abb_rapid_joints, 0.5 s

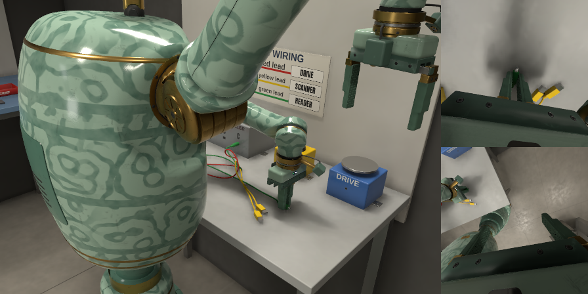R joints 16 137 0 123 164 -91 49, 307 -362 391, 0 0 -100, 0 -100 0, 110. L joints 68 -2 -91 73 -146 99 146, 415 -69 14, 0 0 -100, -99 -16 0, 12. Torso joints 386. Base. Camera -224 -687 584, 51 75 -42, 83 -56 1
T_ROB_R: MoveAbsJ [15.5,137.4,0.3,123.2,163.8,-90.8,49.4], vmax, fine, tool0;
T_ROB_R: g_MoveTo 110.0;
T_ROB_L: MoveAbsJ [67.6,-2.0,-91.1,72.9,-146.2,98.8,146.2], vmax, fine, tool0;
T_ROB_L: g_MoveTo 11.6;
Set_torso [386.3];
Set_base [0.0,0.0,0.0];

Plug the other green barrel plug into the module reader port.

T_ROB_R: MoveAbsJ [15.4,137.5,0.4,123.3,163.9,-90.8,49.4], vmax, fine, tool0;
T_ROB_L: MoveAbsJ [70.4,2.8,-90.0,80.9,-145.8,102.7,149.1], vmax, fine, tool0;
T_ROB_L: g_MoveTo 0.0;
